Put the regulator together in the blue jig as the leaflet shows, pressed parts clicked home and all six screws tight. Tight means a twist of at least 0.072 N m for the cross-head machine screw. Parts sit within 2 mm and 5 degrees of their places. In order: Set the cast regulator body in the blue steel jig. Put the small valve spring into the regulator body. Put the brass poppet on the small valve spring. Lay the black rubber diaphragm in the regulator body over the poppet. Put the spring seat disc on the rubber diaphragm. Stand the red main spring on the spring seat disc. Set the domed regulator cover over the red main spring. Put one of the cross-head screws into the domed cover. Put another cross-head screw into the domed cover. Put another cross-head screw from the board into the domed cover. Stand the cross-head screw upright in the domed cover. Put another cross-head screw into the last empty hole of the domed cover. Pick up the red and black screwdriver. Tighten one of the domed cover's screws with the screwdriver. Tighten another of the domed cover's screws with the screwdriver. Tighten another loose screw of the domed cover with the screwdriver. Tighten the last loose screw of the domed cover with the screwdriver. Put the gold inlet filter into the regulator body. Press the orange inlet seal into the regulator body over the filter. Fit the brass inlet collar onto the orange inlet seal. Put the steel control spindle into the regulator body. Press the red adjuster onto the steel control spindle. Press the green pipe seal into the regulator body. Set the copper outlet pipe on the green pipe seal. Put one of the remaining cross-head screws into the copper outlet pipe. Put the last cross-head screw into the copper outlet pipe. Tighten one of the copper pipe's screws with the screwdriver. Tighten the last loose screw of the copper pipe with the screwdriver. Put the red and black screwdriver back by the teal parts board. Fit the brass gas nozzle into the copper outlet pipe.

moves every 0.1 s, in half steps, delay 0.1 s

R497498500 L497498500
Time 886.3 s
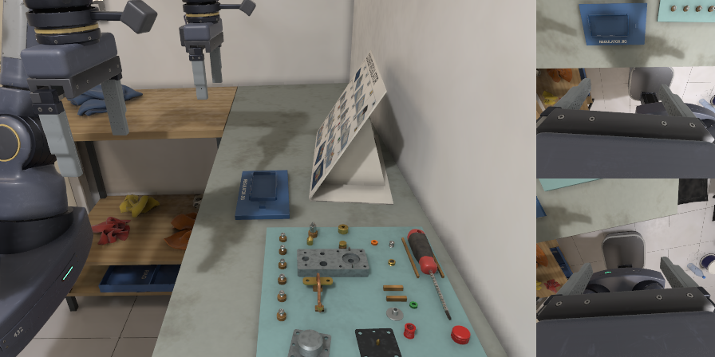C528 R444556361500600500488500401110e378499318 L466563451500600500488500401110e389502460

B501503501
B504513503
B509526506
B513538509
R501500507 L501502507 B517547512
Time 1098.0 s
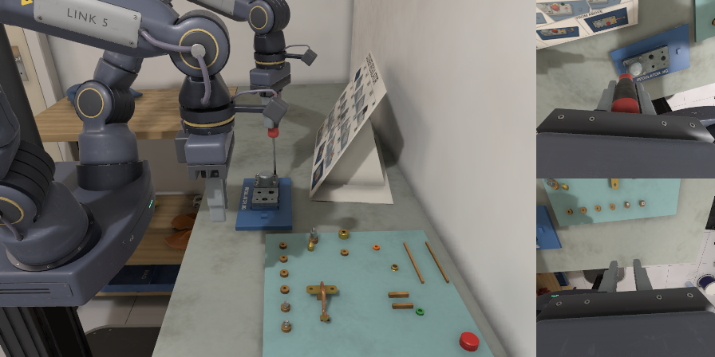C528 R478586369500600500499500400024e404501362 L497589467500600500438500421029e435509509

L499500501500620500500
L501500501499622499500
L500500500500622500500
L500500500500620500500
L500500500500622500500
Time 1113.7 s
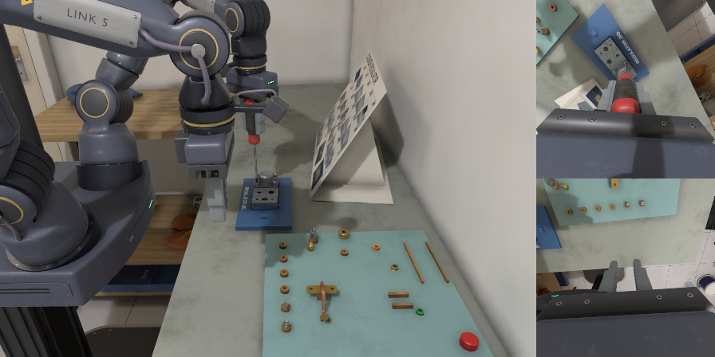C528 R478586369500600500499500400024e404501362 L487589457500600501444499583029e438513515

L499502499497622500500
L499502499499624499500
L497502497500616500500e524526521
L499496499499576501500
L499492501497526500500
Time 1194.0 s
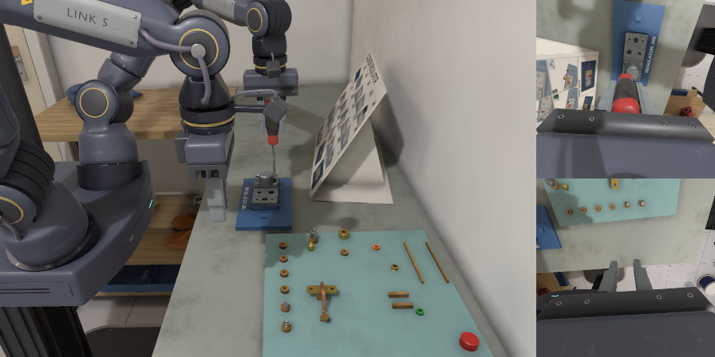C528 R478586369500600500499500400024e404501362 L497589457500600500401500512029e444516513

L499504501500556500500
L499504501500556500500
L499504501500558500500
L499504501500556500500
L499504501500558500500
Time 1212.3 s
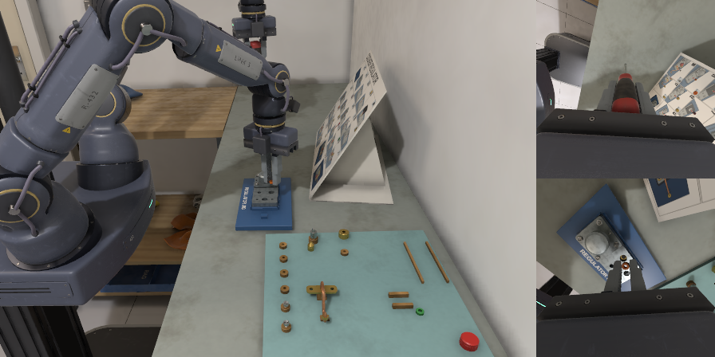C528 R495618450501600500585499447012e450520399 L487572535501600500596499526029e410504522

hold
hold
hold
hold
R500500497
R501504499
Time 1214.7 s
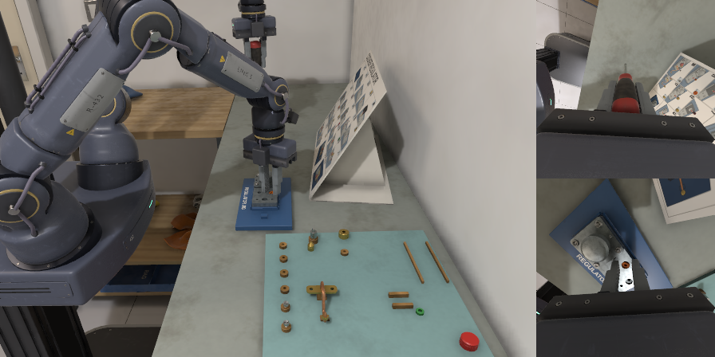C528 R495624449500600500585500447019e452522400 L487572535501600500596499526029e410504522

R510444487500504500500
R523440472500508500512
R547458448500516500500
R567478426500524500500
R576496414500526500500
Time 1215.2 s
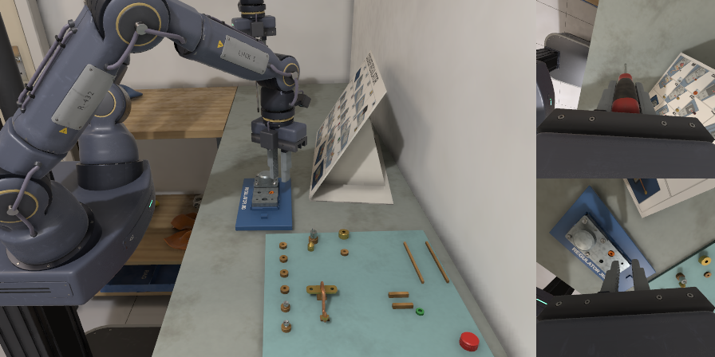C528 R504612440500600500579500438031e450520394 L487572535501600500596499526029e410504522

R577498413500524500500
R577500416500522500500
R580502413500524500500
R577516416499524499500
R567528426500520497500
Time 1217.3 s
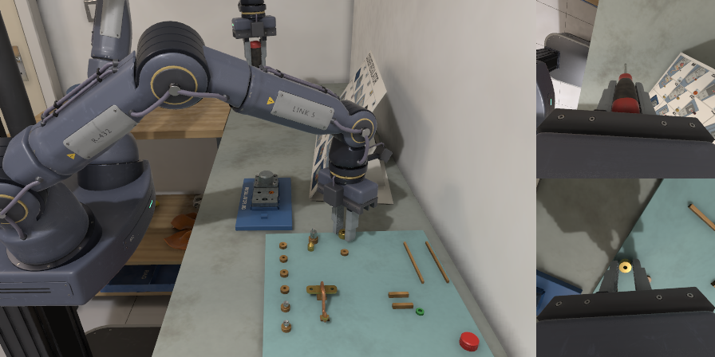C528 R531628412500600500560500420022e464537387 L487572535501600500596499526029e409503522

hold
hold
R499498499
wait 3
R499484499
R497464500501498499500
R494434503501490499500
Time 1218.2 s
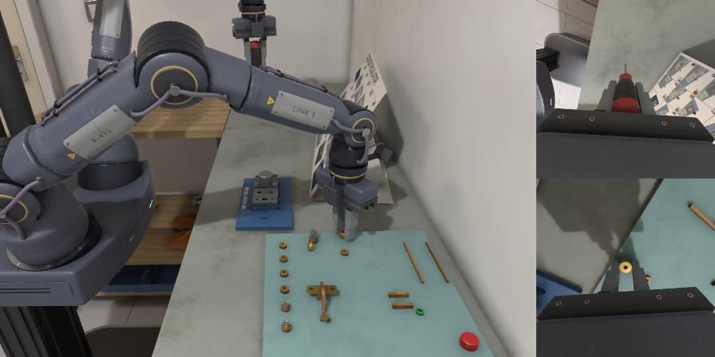C528 R531627412500600500560500420019e464536387 L487572535501600500596500526029e409503522

R487418510500482500500
R469426531500476500500
R444450555499472501500
R430476569499474501500
R427488574500474500500
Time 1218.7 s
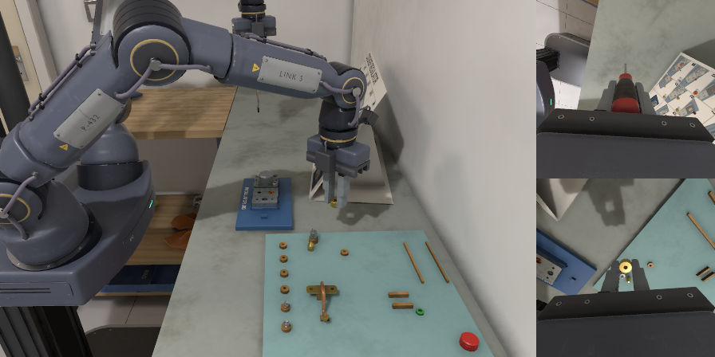C528 R525612418500600500572500430019e457527387 L487572534500600500596500526029e409503522

R426496576501476501500
R426498576501476501500
R426502576500476500500
R427506572500476500500
R432522567500478500500
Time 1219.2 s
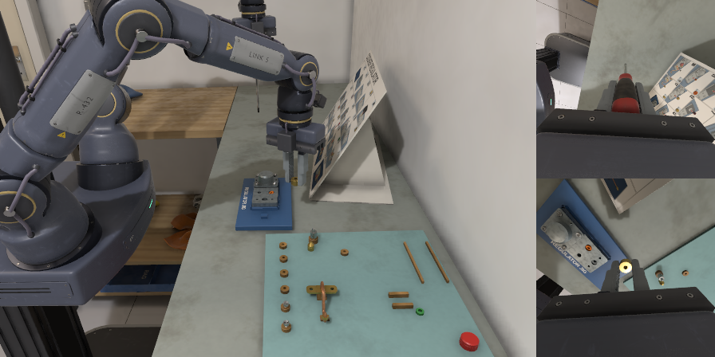C528 R507610438500600500585500448019e451520393 L487572535500600500596500526029e410504522

R443536556500484500500
R464544535
R484538513500496500500
R496522499
hold
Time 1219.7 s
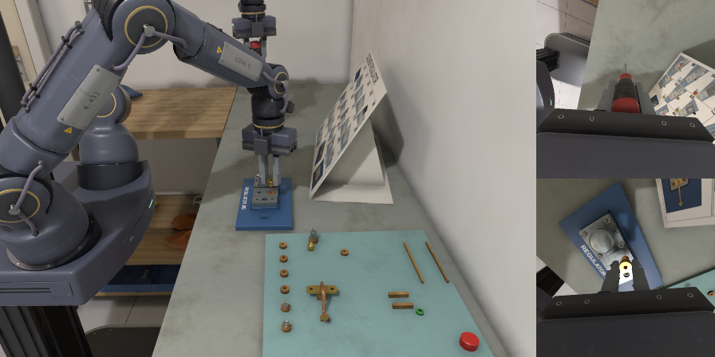C528 R495619450500600499591499458019e450520399 L487572535501600500596500526029e410504522

hold
hold
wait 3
R500498497
hold
hold
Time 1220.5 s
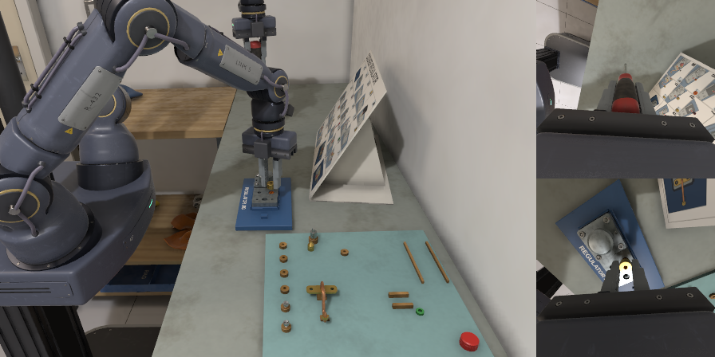C528 R495620449500600499591499459019e451521399 L487572535501600500596499526029e410504522

hold
R497500497
R497506497
R497508497
R499508499
R499506499
R499506499
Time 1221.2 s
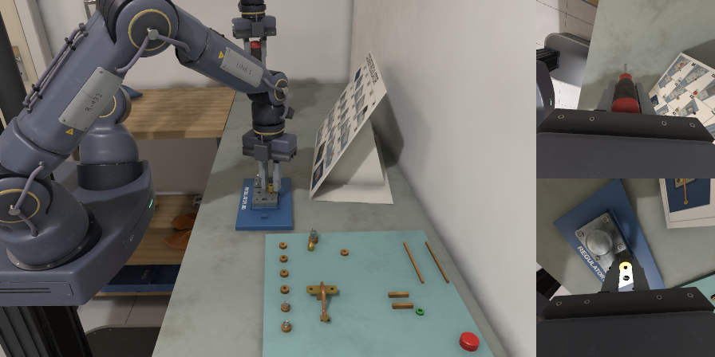C528 R495621449500600499591500459019e451521400 L487572535501600500596499526029e410504522

R497506497
R497508497
hold
R499504499
hold
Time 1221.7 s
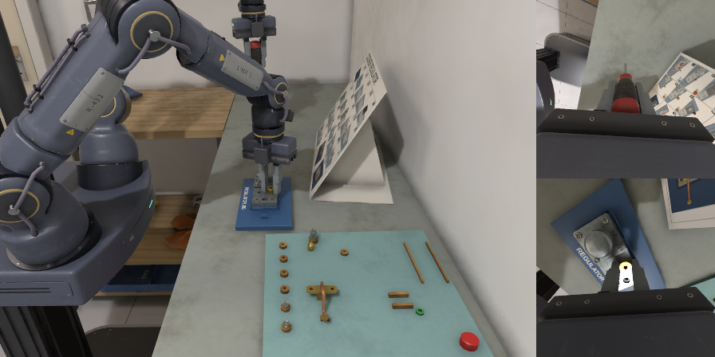C528 R495623449500600499591500459019e452522400 L487572535501600500596499526029e410503522

hold
R499502499
hold
hold
R499498499
hold
hold
hold
R499498499500500500514
R499498499500500500508
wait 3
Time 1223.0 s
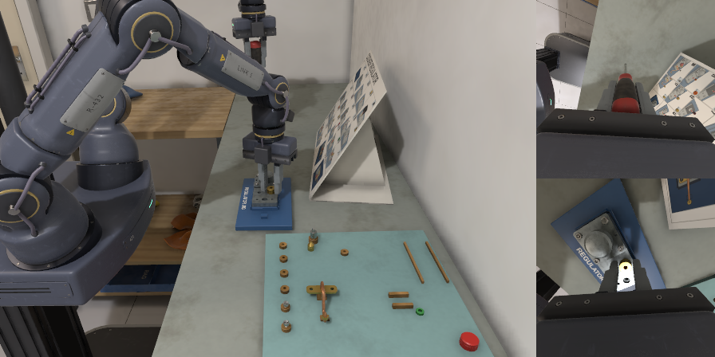C528 R495623449500600499591500458027e452522400 L487572535501600500596499526029e410504522

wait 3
R497482497
R500464494501502499500
R507448482501508499500
R514446463500516500500
R526462446500528500500
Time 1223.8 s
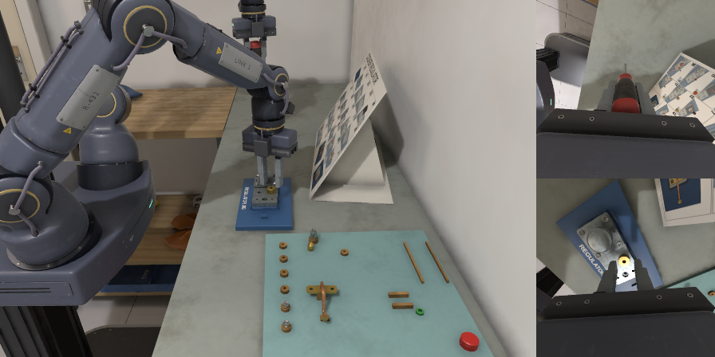C528 R496617448500600500590499457027e450519398 L487572535501600500596500526029e410504522

R532482435500536500503
R537496421501540501500
R542498411501540501500
R545500406500540500495
R545502406500540500500
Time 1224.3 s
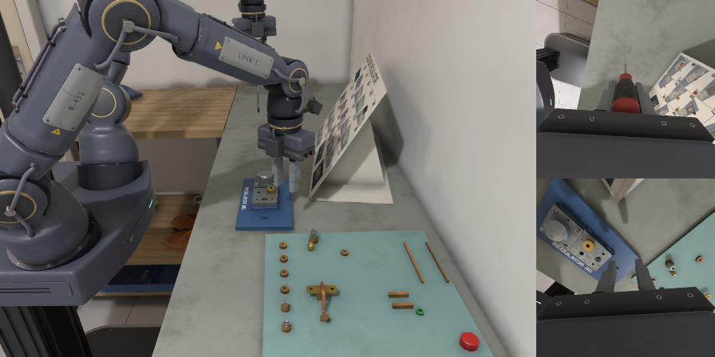C528 R506612429500600500571500429030e448518388 L487572535501600500596500526029e410504522

R539504417500540500500
R533508431500536497500
R523516449500522497500
R517520461
R509514477
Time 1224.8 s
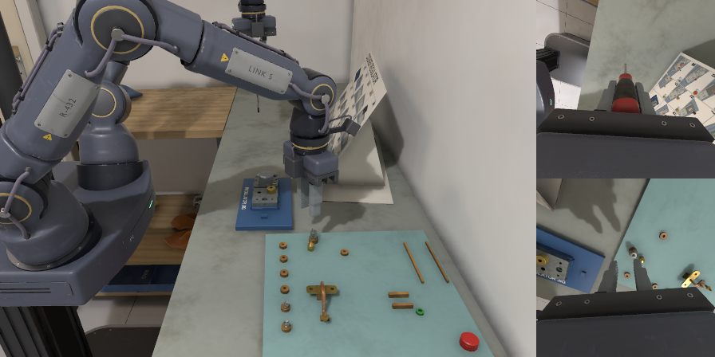C528 R515615411500600500548500412025e451520383 L487572535501600500596499526029e410503522

R501506493
R497500500500500500500
hold
hold
R500516500
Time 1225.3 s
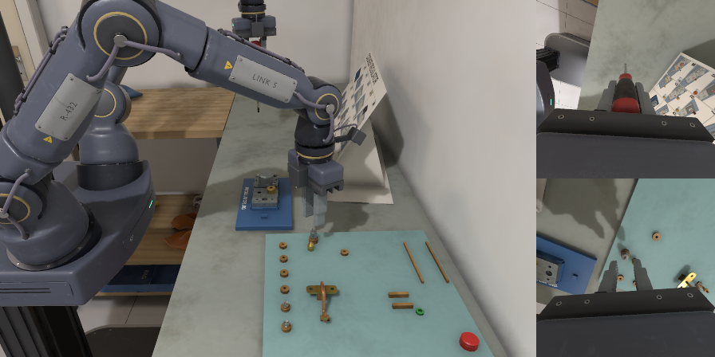C528 R516616409500600500548500412025e451521382 L487572535501600500596499526029e410503522

R499534501
R497542500
R499536499500500500491
R499522499
hold
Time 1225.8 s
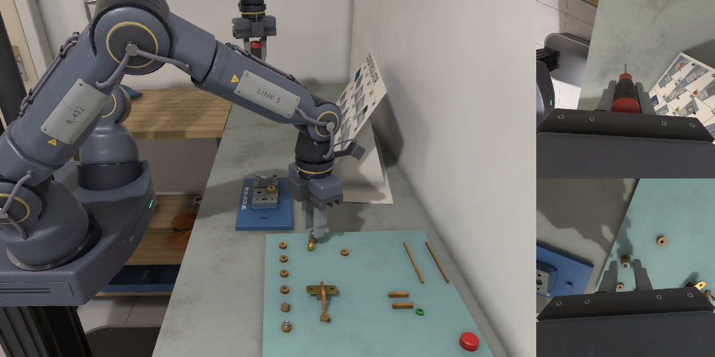C528 R516625410500600500548500412025e454524383 L487572535501600500596499526029e410504522

R497500497
hold
R499498499500500500491
hold
hold
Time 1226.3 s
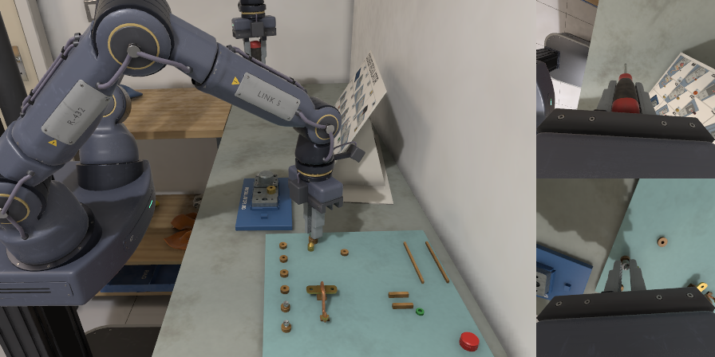C528 R516625409500600500548500412012e454524383 L487572535501600500596499526029e410503522

hold
hold
hold
R499480499
R497458500
R491430508500504500500
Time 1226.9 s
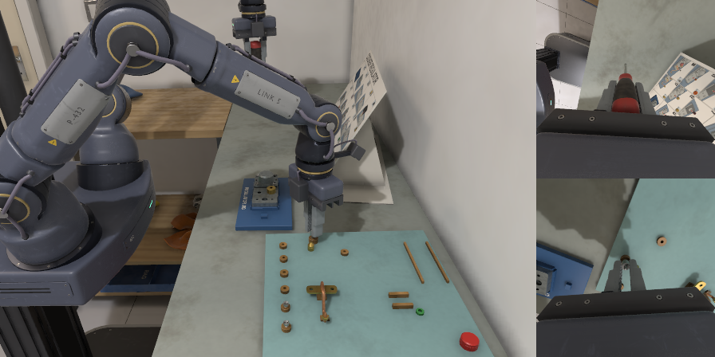C528 R516623409500600500548500412012e454524383 L487572535500600500596500526029e410504522

R481414521500506500500
R463430551500508500500
R444456577500510500500
R434484590499510501500
R433494594500508500500
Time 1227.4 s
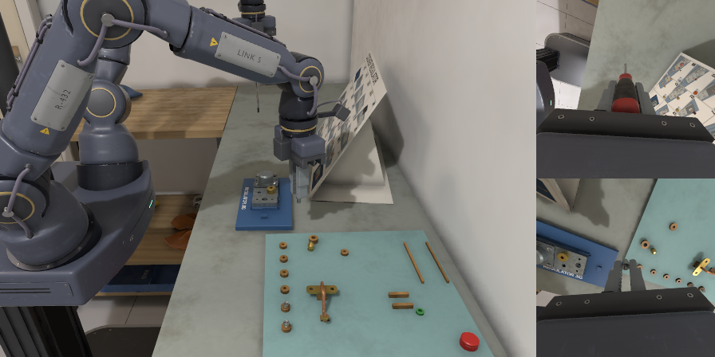C528 R507607422500600500542500409012e446516386 L487572535500600500596500526029e410504522

R434500593500508500500
R434504593501508501500
R436520589501508501500
R443538579
R463546551501504499500
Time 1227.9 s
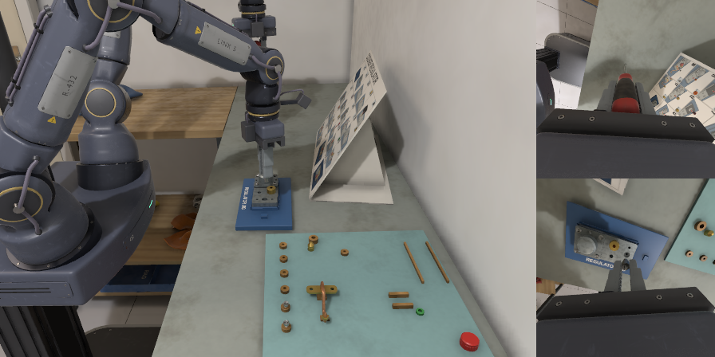C528 R490611447500600500536500407012e441513401 L487572535501600500596499526029e410504522

R486540520
R496526501
hold
hold
hold
hold
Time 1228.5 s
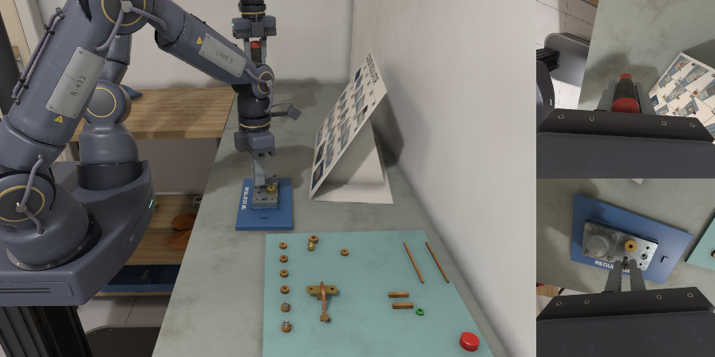C528 R488617450500600500535500406012e442514403 L487572535501600500596499526029e410504522

R499502499
R499506499
R499508499
R499510499
R497510497
R497510497
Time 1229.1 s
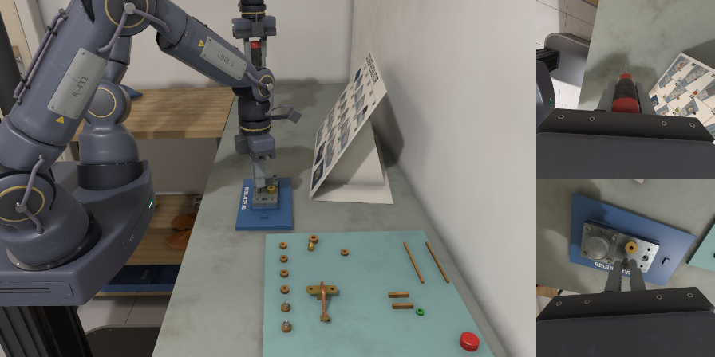C528 R488619450500600500535500406012e443515404 L487572535501600500596499526029e410504522

R499510499
R499510499
R499508499
R499510499
R499508499
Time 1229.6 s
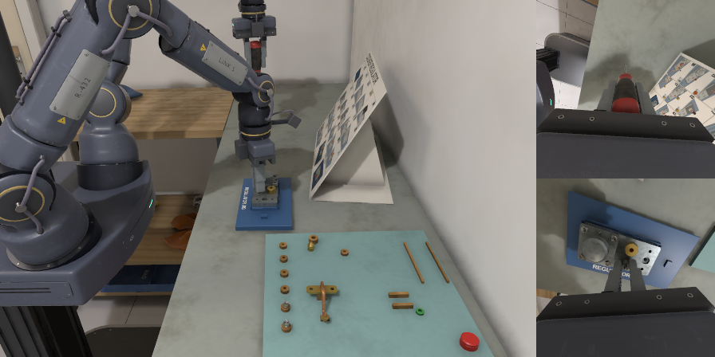C528 R488622450500600500535500406012e444516405 L487572535501600500596499526029e410504522

hold
hold
R499502499
hold
hold
R499498499
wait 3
R499498499500500500514
R499498499500500500508
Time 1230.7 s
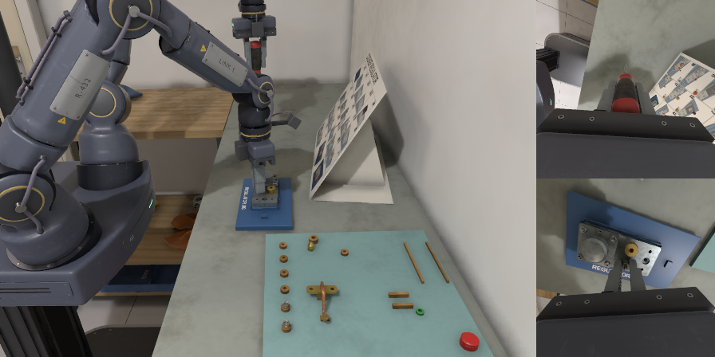C528 R488622450500600500535500406012e444516405 L487572535501600500596499526029e410504522

hold
hold
hold
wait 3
R499482499
R500464494500500500516
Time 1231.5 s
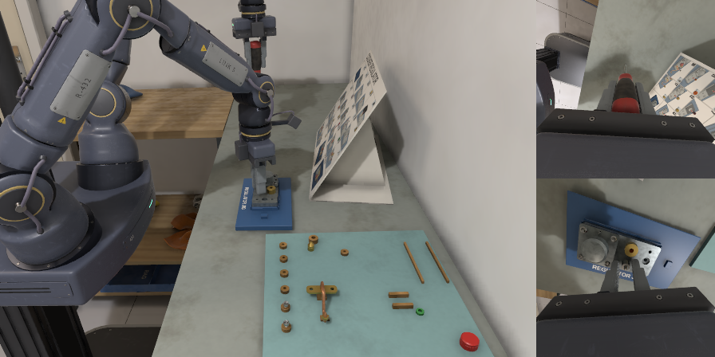C528 R488622450500600500535500406020e444516405 L487572535501600500596499526029e410504522

R513450479501502499500
R530452456501506496500
R550466431503512492500
R564484414503514489500
R569496404503516489500
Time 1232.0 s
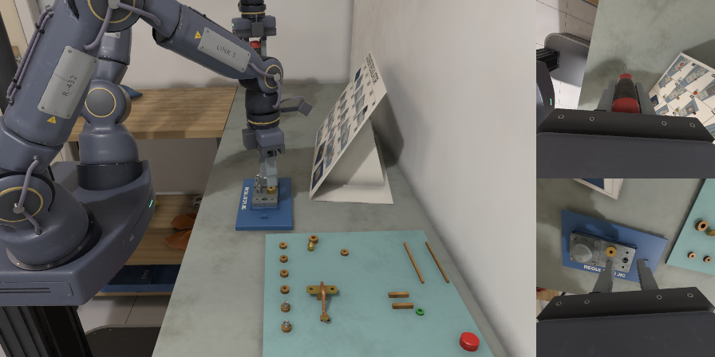C528 R496612440504600501529500404036e441512398 L487572535501600500596499526029e410504522

R570498403503514489500
R570498403503514489500
R570498403501512490500
R571498404501512490500
R570500406501512490500
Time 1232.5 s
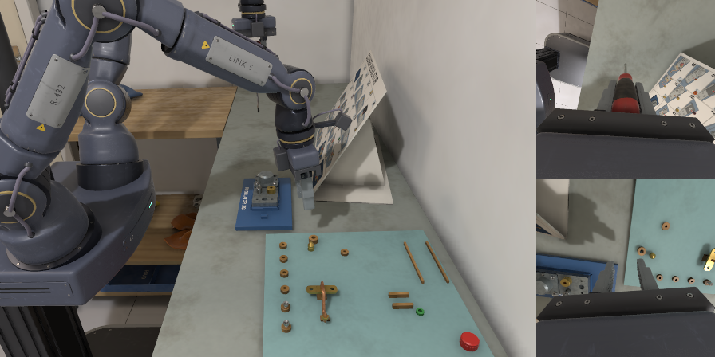C528 R515612415513599502518500402036e444514387 L487572535501600500596499526029e410504522

R569500404501514490500
R569498404501514490500
R570498403500514489500
R570498403500512489500
R570498403500512489500
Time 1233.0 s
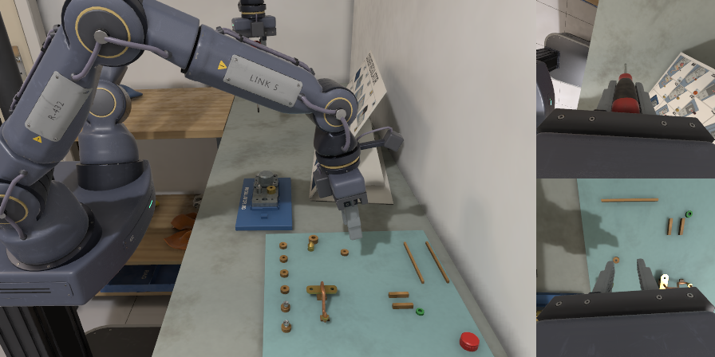C528 R533612391522598501506500400036e449520378 L487572534501600500596499526029e410503522

R569498404500512489500
R570498403499514490500
R569498404499514490500
R570498403500514489500
R569502404499512487500
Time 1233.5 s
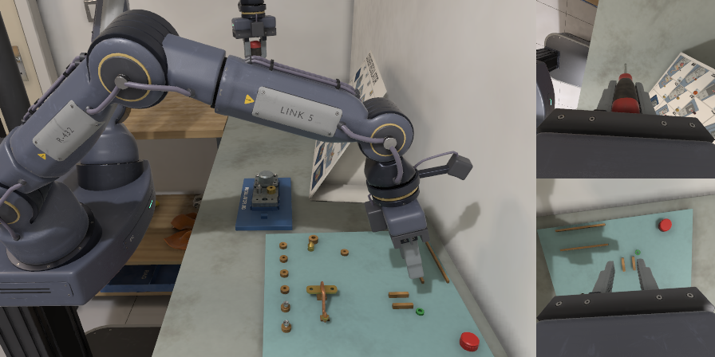C528 R551612367530595498495500400036e457531371 L487572534501600500596499526029e409503522

R567514406499514487500
R563526416499512490500
R541536442499508493500
R519538473
R504522493
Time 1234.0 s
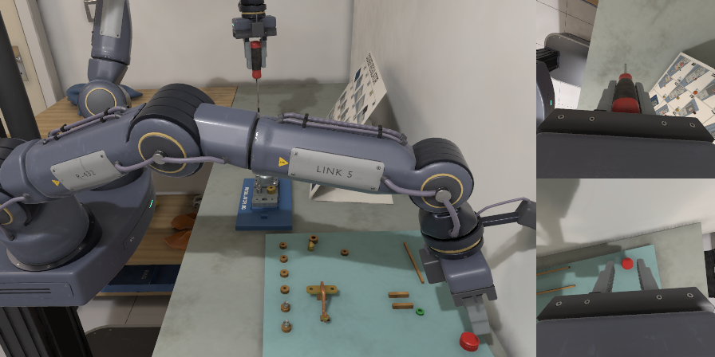C528 R566619347537593495485500401036e468553365 L487572534500600500596500526029e409503522

hold
hold
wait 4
R497498503
hold
R496498501
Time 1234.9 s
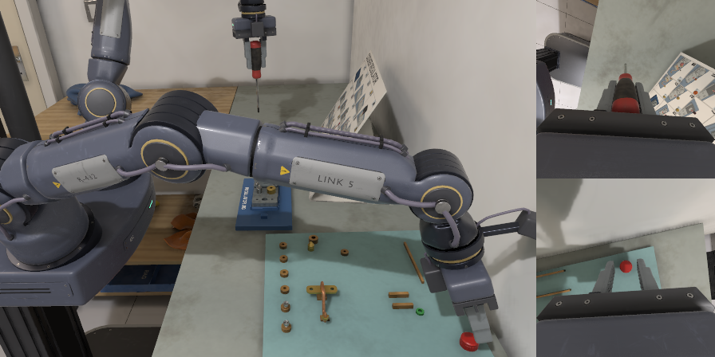C528 R566620347537593494485500401036e468554365 L487572534501600500596499526029e409503522

hold
hold
R497514500
R494530500
R494540500
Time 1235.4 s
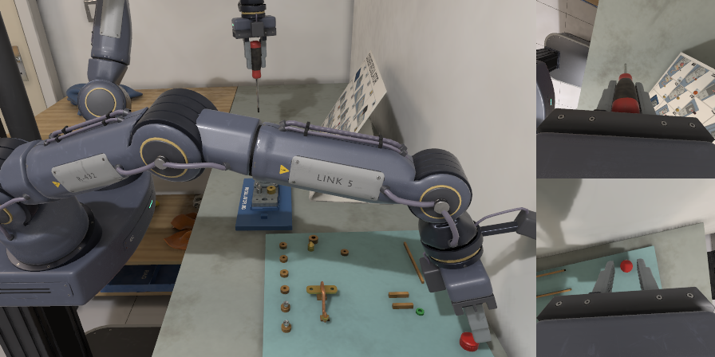C528 R566621347537593494485500401036e468553365 L487572534501600500596499526029e409503522

R496534499500500500491
R497522500
R497510500
hold
hold
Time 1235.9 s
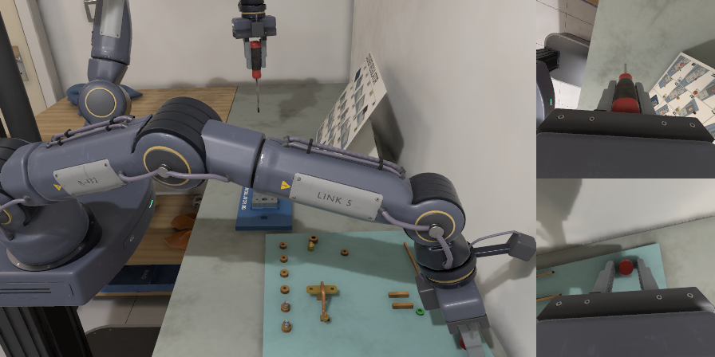C528 R565628347537593494486500401032e468556365 L487572534501600500596499526029e409503522

R497498500500500500487
hold
hold
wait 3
R497478500
R496456501
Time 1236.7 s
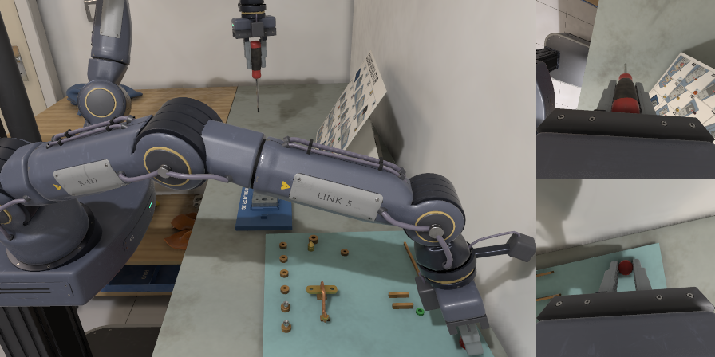C528 R565628347537593494485500401023e468556365 L487572534501600500596499526029e409503522

R489426511500498500500
R479416527500496500500
R459428555500494500500
R440462579500492500500
R429484593500492500500
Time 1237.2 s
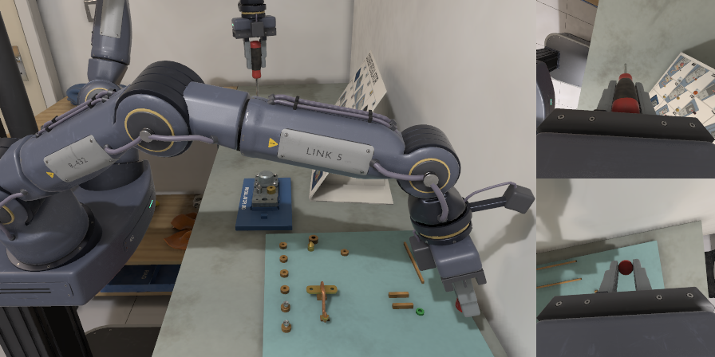C528 R561612352537593495488500401023e463542366 L487572534500600500596499526029e409503522

R426494596501494501500
R426498596501494501500
R427500594501494501500
R427500594500494500500
R427500594500494500500
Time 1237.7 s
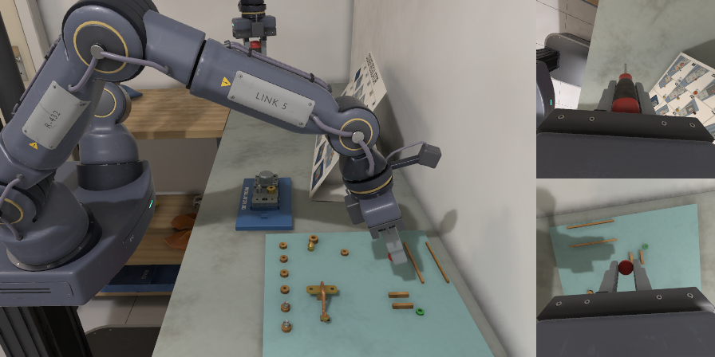C528 R544611377538593498494500400023e451522374 L487572534500600500596500526029e410504522

R427498594500494500500
R426498596500494503500
R427498594500494503500
R427500594501494501500
R427500594500494500500
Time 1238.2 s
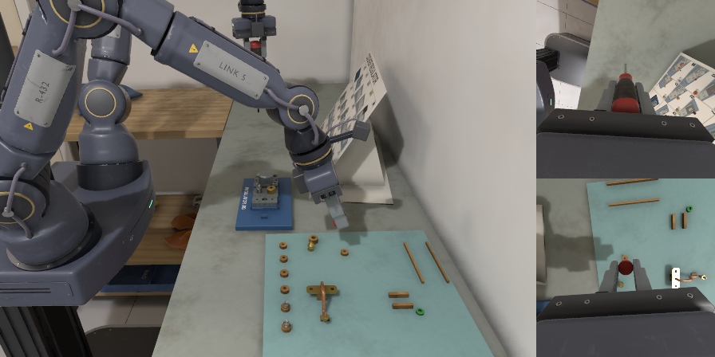C528 R525611401537593499499500400023e441512385 L487572534500600500596500526029e410504522

R429498593500494500500
R427498597500494500500
R427498594500494500500
R427500594500494500500
R429500593500494500500
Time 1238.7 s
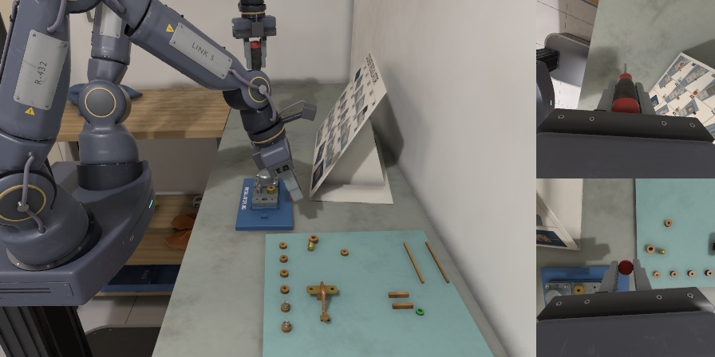C528 R507611426538593501504500400023e431506397 L487572535500600500596500526029e410504522

R429504593501494501500
R431510587501494501500
R449520565
R469524539500498500500
R484516515
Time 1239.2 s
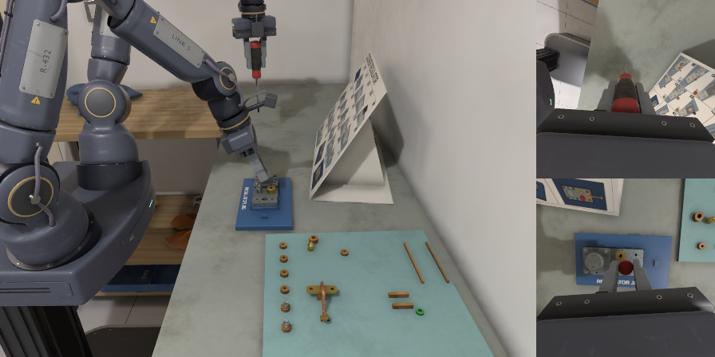C528 R491613448537593503509500400023e424505410 L487572535501600500596499526029e410504522

hold
hold
hold
R499500499
hold
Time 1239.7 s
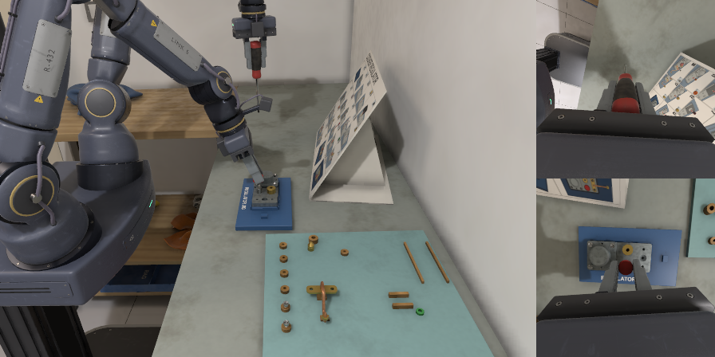C528 R489615450537593503509500400023e423506413 L487572535501600500596499526029e410504522

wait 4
R499498496
hold
hold
hold
R499500499
R500504497
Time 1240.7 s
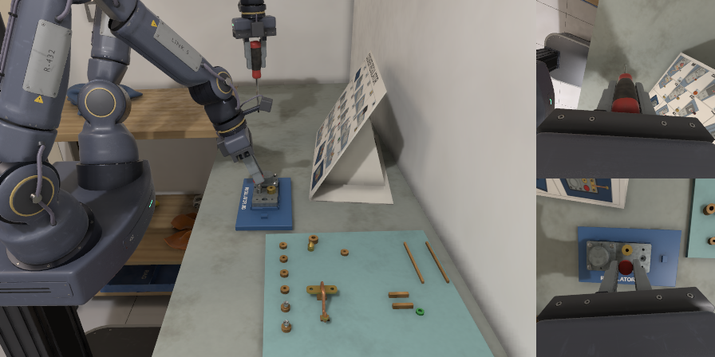C528 R489615450537593503509500400023e424506413 L487572535501600500596499526029e410504522

R500508497
R499508496
R497508497
R497508497
R499508499
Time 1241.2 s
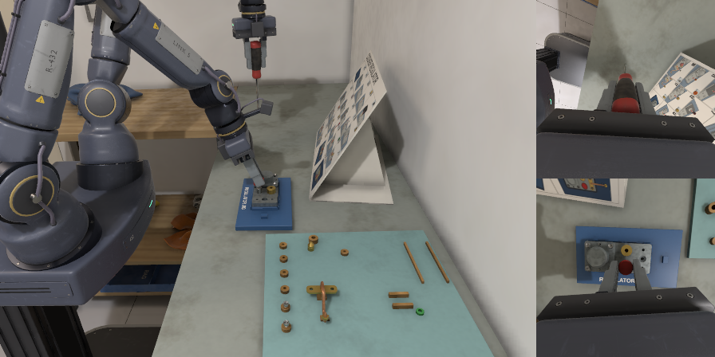C528 R489617450537593503509500400023e424506414 L487572535501600500596499526029e410504522

R499508499
R499508499
R499508499
R497508497
hold
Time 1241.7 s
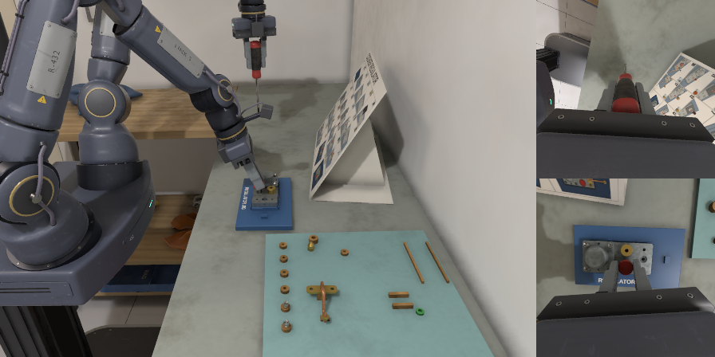C528 R489619450537593503509500400023e425507415 L487572535501600500596499526029e410503522

hold
R499504499
R499500499
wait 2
R499498499
hold
